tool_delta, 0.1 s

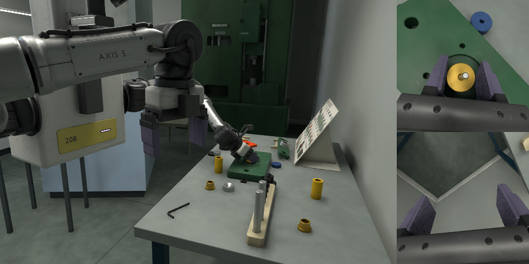R -39 150 484, 0 100 0, 75 0 66, 94. L 244 421 1153, 73 63 26, 34 -1 -94, 43. Base. Camera 1288, 0 26 97, 100 -1 0

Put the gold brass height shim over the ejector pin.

R500500500 L500500500500500500515 B500500500
